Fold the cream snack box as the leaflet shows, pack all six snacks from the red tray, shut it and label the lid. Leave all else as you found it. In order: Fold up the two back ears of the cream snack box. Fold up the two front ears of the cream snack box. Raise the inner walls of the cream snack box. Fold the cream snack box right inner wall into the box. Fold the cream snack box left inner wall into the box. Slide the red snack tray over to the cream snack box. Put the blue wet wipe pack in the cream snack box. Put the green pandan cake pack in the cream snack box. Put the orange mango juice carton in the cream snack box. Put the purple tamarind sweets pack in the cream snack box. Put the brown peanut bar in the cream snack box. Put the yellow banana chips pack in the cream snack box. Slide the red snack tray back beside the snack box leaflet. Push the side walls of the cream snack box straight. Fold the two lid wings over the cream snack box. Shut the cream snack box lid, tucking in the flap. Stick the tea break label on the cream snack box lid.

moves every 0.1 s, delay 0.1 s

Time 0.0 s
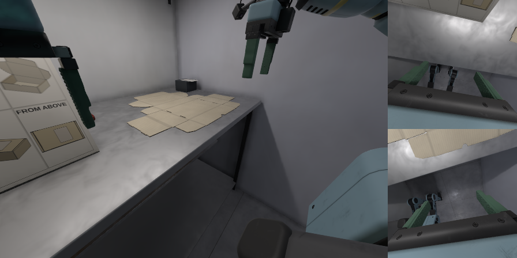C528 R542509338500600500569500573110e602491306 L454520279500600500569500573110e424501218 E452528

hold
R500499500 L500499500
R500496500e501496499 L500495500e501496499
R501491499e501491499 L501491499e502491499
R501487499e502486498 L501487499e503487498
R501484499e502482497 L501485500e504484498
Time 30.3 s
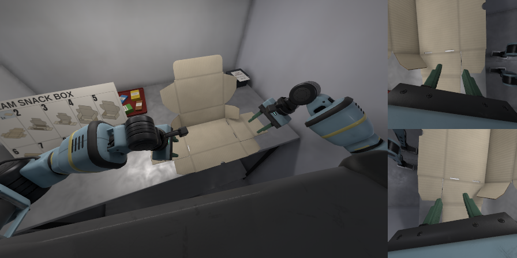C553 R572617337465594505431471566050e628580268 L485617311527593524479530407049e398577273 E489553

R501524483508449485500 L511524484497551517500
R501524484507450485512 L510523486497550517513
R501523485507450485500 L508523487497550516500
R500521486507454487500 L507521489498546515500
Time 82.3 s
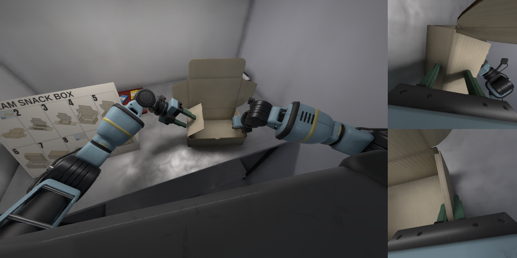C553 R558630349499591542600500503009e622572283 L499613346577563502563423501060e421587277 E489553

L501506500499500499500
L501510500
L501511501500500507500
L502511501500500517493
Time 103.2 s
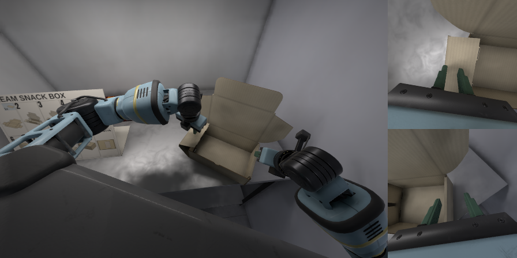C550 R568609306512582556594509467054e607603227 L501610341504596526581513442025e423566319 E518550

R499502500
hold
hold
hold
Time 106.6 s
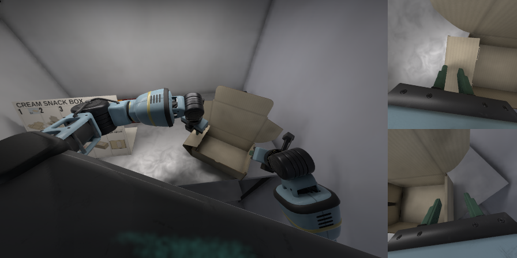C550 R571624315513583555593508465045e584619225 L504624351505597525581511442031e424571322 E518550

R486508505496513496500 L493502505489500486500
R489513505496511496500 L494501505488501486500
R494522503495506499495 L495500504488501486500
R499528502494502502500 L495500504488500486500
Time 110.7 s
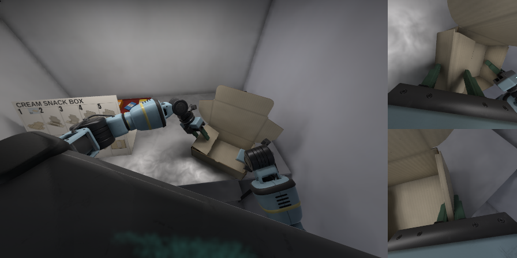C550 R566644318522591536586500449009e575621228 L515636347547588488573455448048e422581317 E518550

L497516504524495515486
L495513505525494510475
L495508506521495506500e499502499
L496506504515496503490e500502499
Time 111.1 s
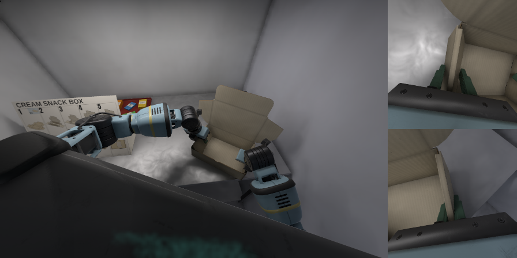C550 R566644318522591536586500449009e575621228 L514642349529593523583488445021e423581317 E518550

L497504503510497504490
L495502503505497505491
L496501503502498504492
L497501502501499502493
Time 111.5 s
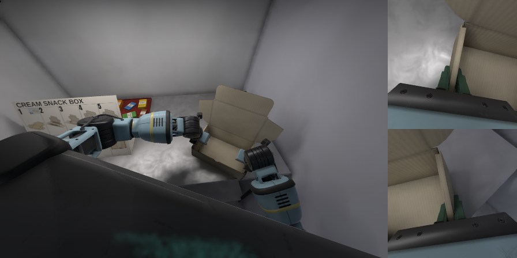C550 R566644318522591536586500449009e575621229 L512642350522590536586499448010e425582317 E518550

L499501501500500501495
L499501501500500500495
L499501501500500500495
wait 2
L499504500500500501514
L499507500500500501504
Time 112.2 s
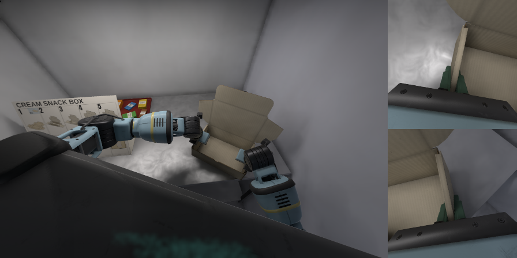C550 R566644318522591536586500449009e575621229 L512642350522590536586500448009e425582317 E518550

L499512500
L501510500
L499508500
L499506500500500500495
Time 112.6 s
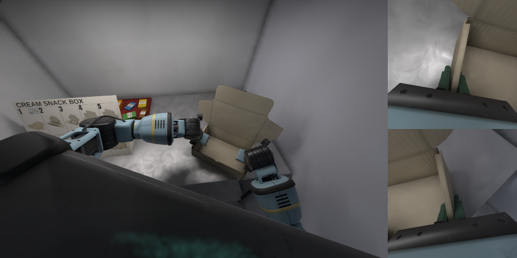C550 R566644318522591536586500449009e575621229 L512645350522591536586500448013e425583317 E518550

L499506500
hold
R500499500
L498506500501499501497
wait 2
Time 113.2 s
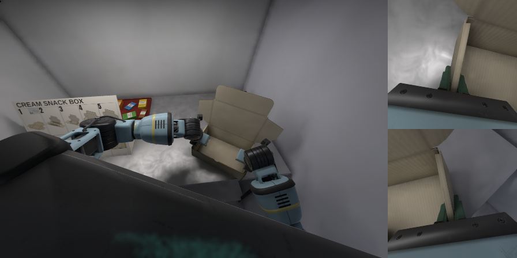C550 R566644318522591536586500449009e575621229 L512645350522591536586500448010e425583317 E518550

hold
L498507501500500500504
L498508501
L499509500
L499510500501500501497
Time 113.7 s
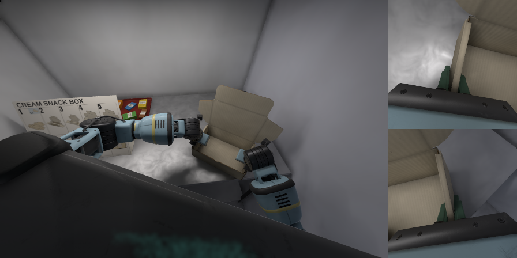C550 R566644318522591536586500449009e575621229 L512646350522591536586500448014e425583317 E518550

L499511500
hold
L499510501501500500506
L499511501
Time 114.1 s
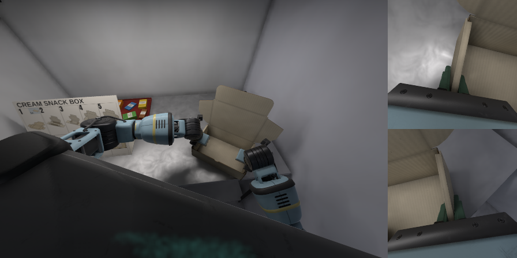C550 R566644318522591536586500448009e575621229 L512646350521591535586500448016e426583317 E518550

L499512501
hold
hold
hold
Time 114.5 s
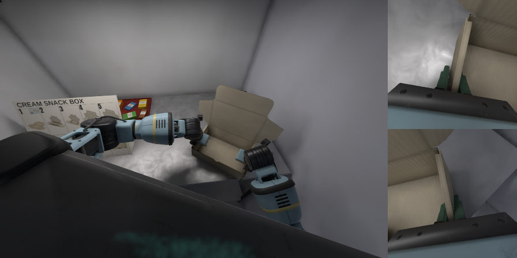C550 R566644318522591536586500448009e575621229 L512646350521591535585500448017e426583317 E518550

L499510501502499499513
L500503502
L500496502
L500495502
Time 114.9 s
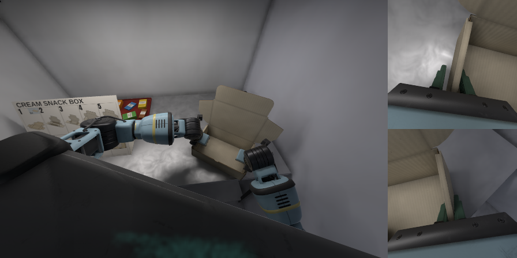C550 R566644317522591536586500449009e575621228 L512645350521591535586500449030e425583317 E518550

hold
hold
hold
R500501500500500500521 L500485498501500500500
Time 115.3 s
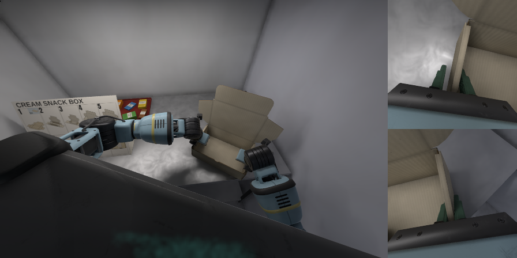C550 R566644318522591536586500449009e575621228 L512645350522591536586500449030e425583317 E518550

L499470497e494486505
L499464497502500499500e493483507
L499466497
L499467496501500499500
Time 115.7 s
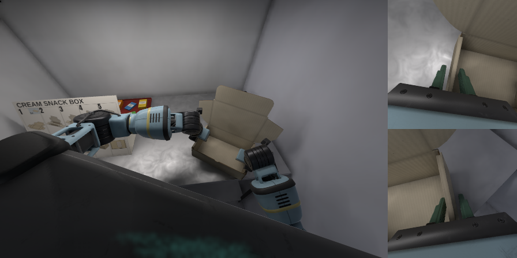C550 R566644318522591536586500449030e575621228 L512631349522590538586500449030e423577319 E518550

L497466499501500500500
L487476507498503506500
L476486516495507512500
L467493521494508515500
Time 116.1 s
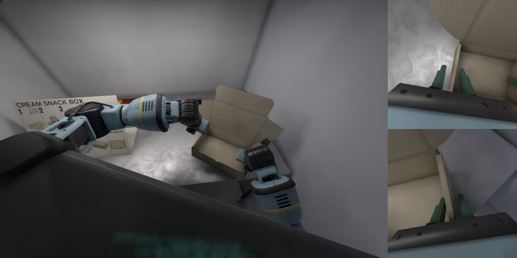C550 R566644318522591536586500449030e575621229 L506620352517592535583506445030e420570322 E518550

R500498500 L463497520494508516500
R501487502503500498500 L460501517494509516500e491483502
R502474505507500496500 L457503516494509516500
R503468506508500496500e508496506 L455504516495508516500
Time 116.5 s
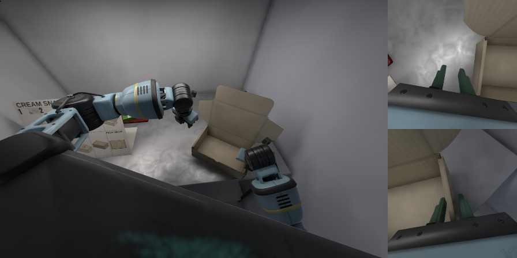C550 R566638319524588541586500449030e576620229 L489619360498596527572520433030e416564323 E518550

R504468506508500496500 L456506515494508515495
R505468507508500495500 L459506515494508515500
R507469506508500495500 L460506516495508515500
R517481503505500497500 L460508517495509516500
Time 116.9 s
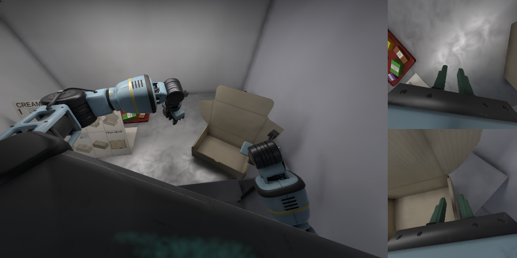C550 R568624321530581551586500449030e579618232 L471622367480596521557529423025e414561322 E518550

R528494500 L461508518495509516500
R532504497501500500500 L462509518494508516500e504495502
R532508495 L462511519494508516500
R531512493500500500500 L463512520495509516500
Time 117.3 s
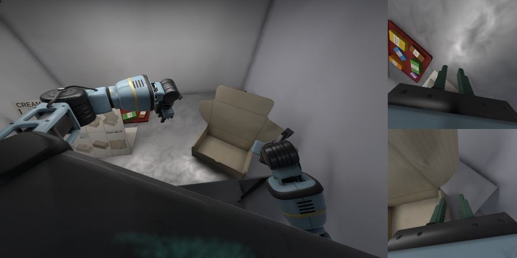C550 R581624320531579553586500449030e586618227 L454626376460590517539534414025e415560323 E518550

R530515492498500500500 L464514520495509516500
R529517492498500501500 L465513520494509516500
R526516492 L465513520494508516500
R516510495 L465514520495508515500
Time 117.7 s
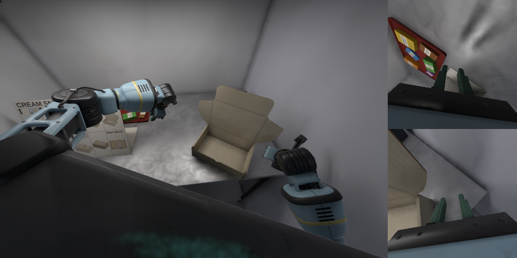C550 R593631317530581551586500449030e592617219 L439632385441580516520533408025e420562324 E518550

R506503498 L467514518496508514500
L479509512497506509500
hold
hold
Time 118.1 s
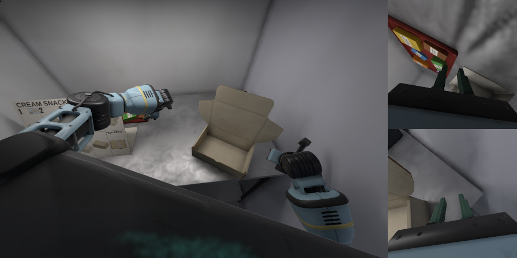C550 R595632316530581551586500449030e593617218 L430635390433572517508530405025e425565324 E518550

L501500499501500500500
hold
hold
L492509501499500500500
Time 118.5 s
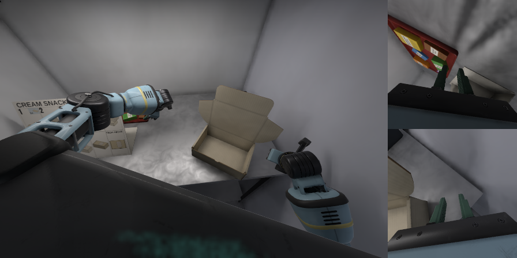C550 R595632316530581551586500449030e593617218 L430635390433572518508531405025e424565324 E518550

L484517502
R500501500499500500500 L482520502499500500500
R500500500 L484517502499500499500
L487515502
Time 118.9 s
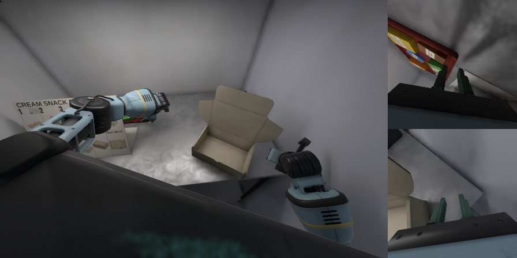C550 R595632316530581550586500449030e593617219 L423643391433572517508529405025e424569323 E518550

L490512502
L495507501
L498502501
hold
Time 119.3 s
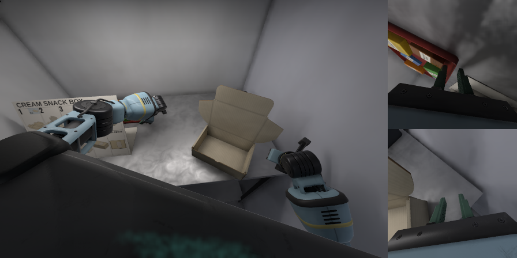C550 R595632316530581550586500449030e593617219 L420646392433572516508529405025e425571322 E518550

L500500500500500500486
hold
hold
hold
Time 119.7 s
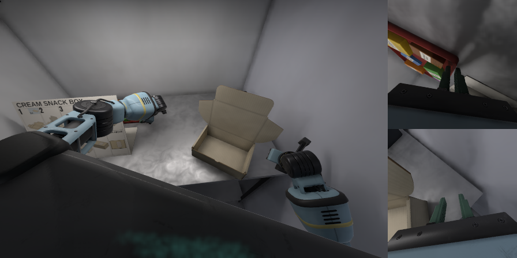C550 R595632316530581550586500449030e593617219 L420646392433572516508529405011e425571322 E518550

L500500500500500500489
hold
hold
hold
hold
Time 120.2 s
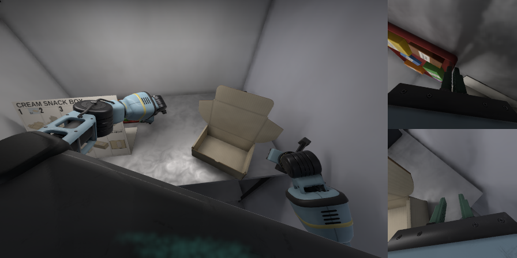C550 R595632316530581550586500449030e593617219 L420646392433573516508529405005e425571322 E518550

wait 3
L507500501e507497502
L514499502e513498503
L522499502e517501503
L525499502
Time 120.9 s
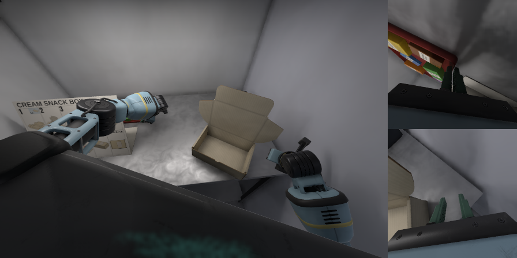C550 R595632316530581550586500449030e593617219 L424646392433573516509528405005e430571323 E518550

L526499503
L526499504
L526499504
L524500503
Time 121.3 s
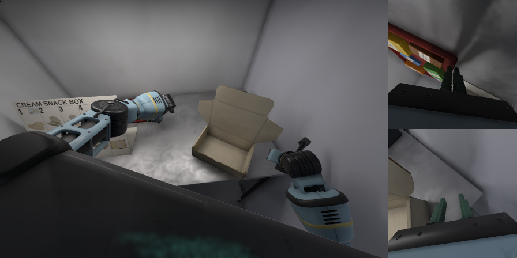C550 R595632316530581550586500449030e593617219 L435646393433573516509528404005e441572323 E518550

L515500502
hold
L500499501
hold
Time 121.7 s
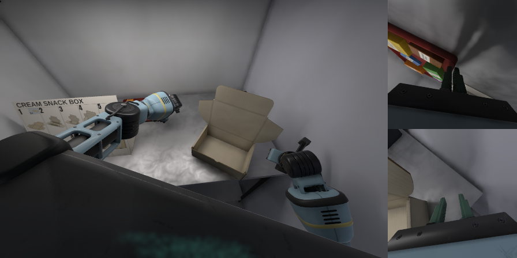C550 R595632316530581550586500449030e593617219 L440646393433573516508528405005e446573322 E518550

hold
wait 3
L500499501
L500499502
hold
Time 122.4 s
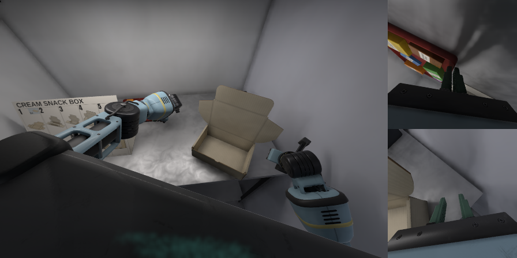C550 R595632316530581550586500449030e593617219 L440646393433573516508528405005e446573322 E518550

hold
hold
L511500501502502494500
L523501502502504488500
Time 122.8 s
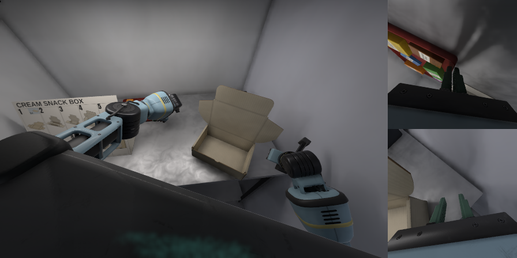C550 R595632316530581550586500449030e593617219 L440646394434573516508529405005e444573323 E518550

L530500502502505485500
L533501502502505486500
L535500503502504487500
L538500503502504487500
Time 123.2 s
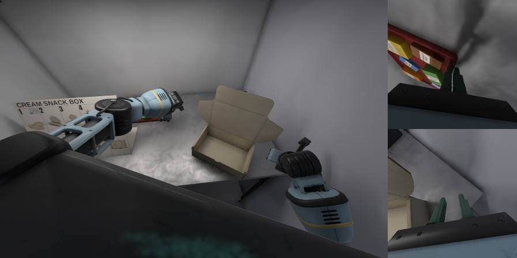C550 R595632316530581550586500449030e593617219 L453646394451585521508529405005e441571324 E518550

L539500503502504487500
L538501502502504488500e508497501
L536501501502504488500e506498502
L535501499502504488500e501500501
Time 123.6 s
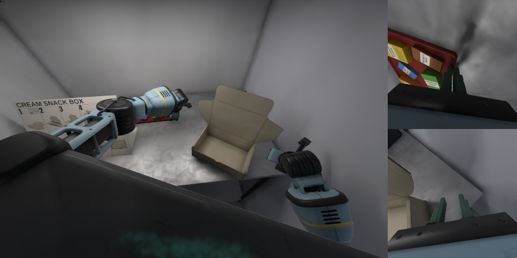C550 R595632316530581550586500449030e593617219 L470647395468592524508528404005e443570324 E518550

L530501493501503489500e495501501
L524500486501503491500e486501501
L516500478500502493500e477502500
L511500471500502494500e472502500
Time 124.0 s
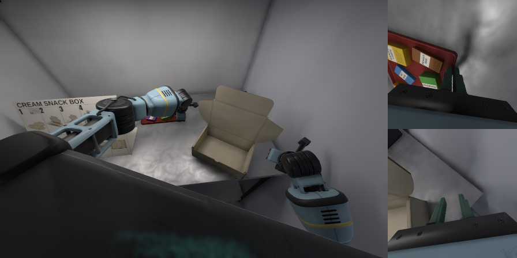C550 R595632316530581550586500449030e592617219 L481647390483595526508528404004e438570324 E518550

L508500468500501495500
L506500467500500496500
L506500466499500496500
L506501466499501496500
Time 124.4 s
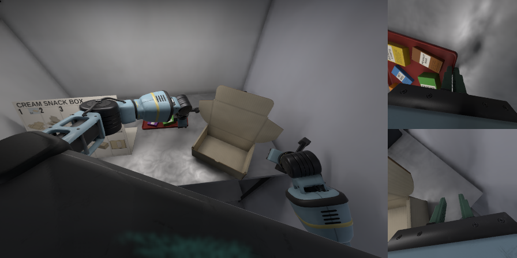C550 R595632316530581550586500449030e593617219 L485647376490596526508527404004e427571323 E518550

L506501466500501495500
L507501465500500495500
L507501467499500496500
L507501470499500497500e492501498
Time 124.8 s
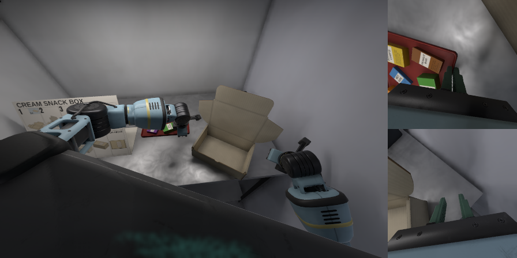C550 R595632316530581550586500449030e593617219 L487647361496597525508526404004e420572321 E518550

L505502477500500498500
L504502483
L502502490
hold
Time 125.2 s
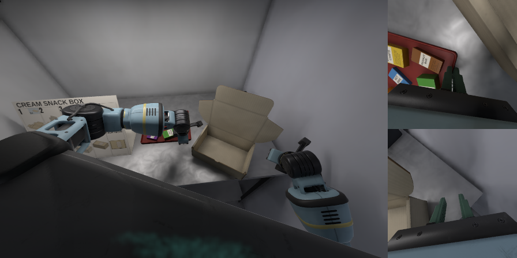C550 R595632316530581550586500449030e593617219 L489647352498597525508525404004e418573320 E518550

hold
hold
L499503500499500500517
hold
L500502501
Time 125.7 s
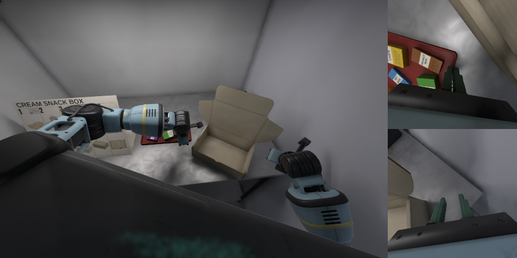C550 R595632316530581550586500449030e593617219 L489647352498597524508524403016e418573320 E518550

hold
L500490499
L501475494
L501462495500497500500
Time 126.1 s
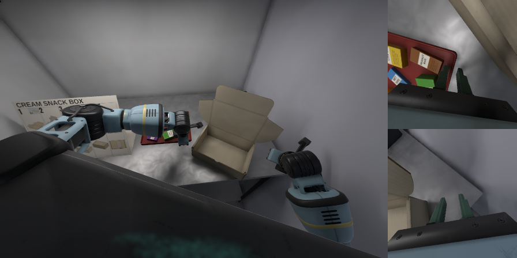C550 R595632316530581550586500449030e593617218 L489644351498597524508524403021e417571320 E518550

L500456501498493499500
L499458513496484499500
L497465526493472498500e511483508
L489477537492466497538
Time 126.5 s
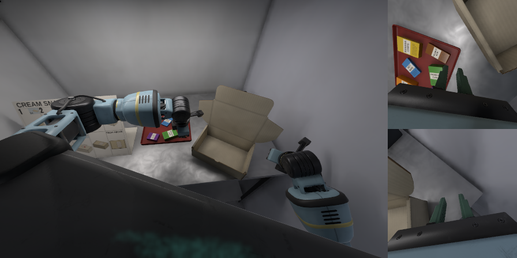C550 R595632316530581551586500449030e593617219 L489627354496598520525520405021e418564323 E518550

L475489544492466496500
L463501546493469496540
L456509548495471495533
L457512547496474495500
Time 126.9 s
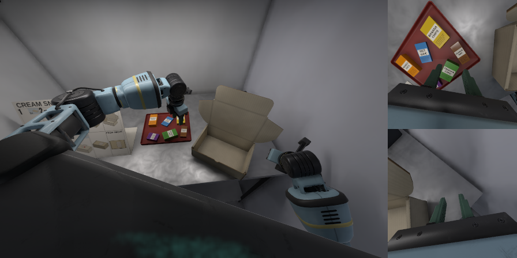C550 R595632316530581550586500449030e593617219 L478623373495600506568508427063e419563323 E518550

L460513543497476496500
L468512535498481497500e513497504
L482507519499490498500e508495503
L494501507501497500500
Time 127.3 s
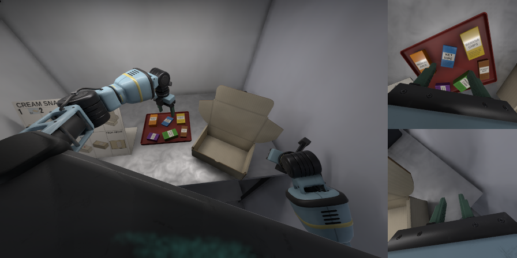C550 R595632316530581550586500449030e592617218 L462628390500600499588500452075e423562324 E518550

hold
hold
hold
hold
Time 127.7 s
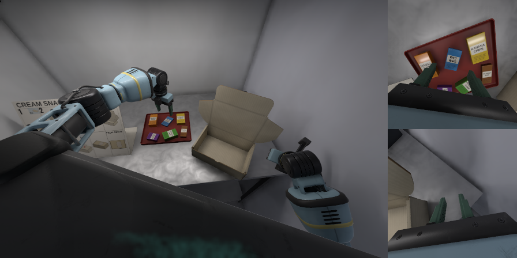C550 R595632316530581550586500449030e593617219 L462628390500600500588500453075e423562324 E518550

hold
hold
hold
L501501500
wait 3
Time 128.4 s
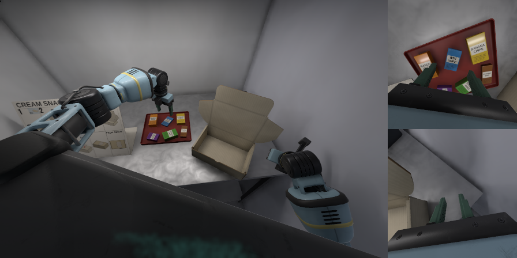C550 R595632316530581550586500449030e593617219 L462629390500600500588500453075e423562325 E518550

L500514499500500500493
L501528498
L501534498
L500529501
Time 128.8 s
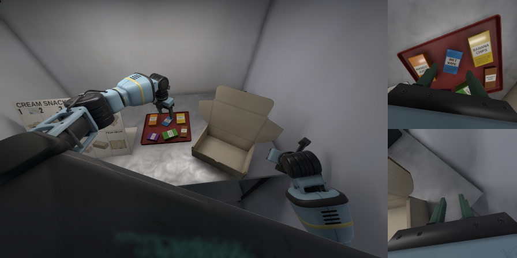C550 R595632316530581550586500449030e593617218 L462638390500600500588500453068e426567324 E518550

L500527501
L499525500500500500472
L500515500
L500505500
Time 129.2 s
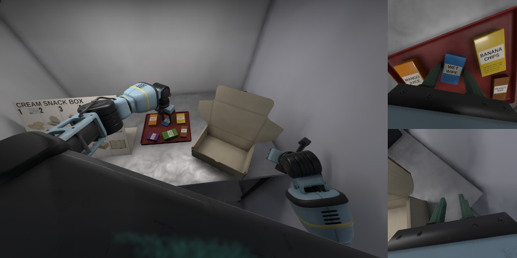C550 R595632316530581550586500449030e592617219 L462648390500600500588500453044e431571323 E518550

hold
L500496500
L499475500500500500494
L499456500
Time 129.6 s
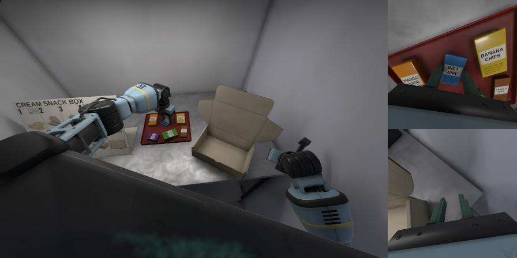C550 R595632316530581550586500449030e592617218 L462644390500600500588500453044e428570323 E518550

L499465499
L500488499
hold
hold
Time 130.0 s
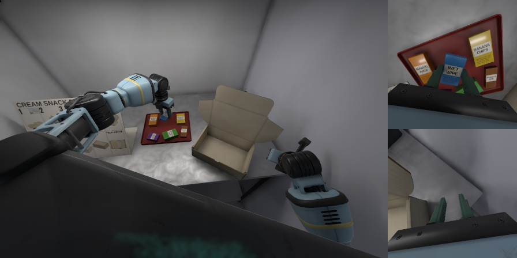C550 R595632316530581550586500449030e592617218 L462635390500600500588500453044e425566324 E518550

hold
hold
L516488484500501500500e488493499
L532476468e481490498
L540472459500501500500e485491498
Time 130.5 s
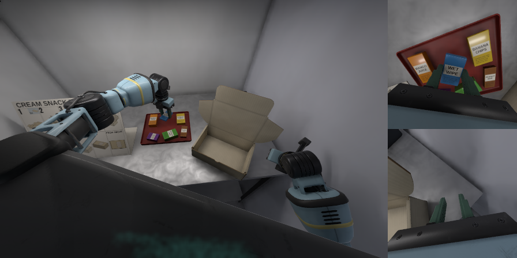C550 R595632316530581550586500449030e593617218 L467631385500600500588500452044e421564323 E518550

L543477455499501500500e495495500
L544483457499501500500e503498501
L542490461499501500500e510501502
L546495463e519503503
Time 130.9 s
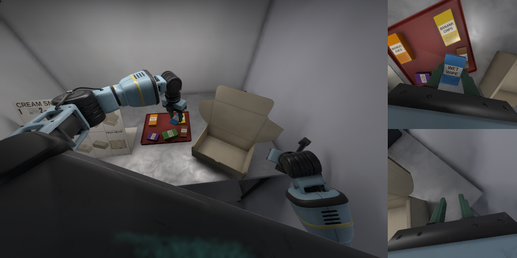C550 R595632316530581550586500449030e593617219 L484623367500600501587500451044e421563324 E518550

L552498463500501500500e529505504
L558500463500501500500e538505504
L561501465e544505503
L560501467500501500500e548505501
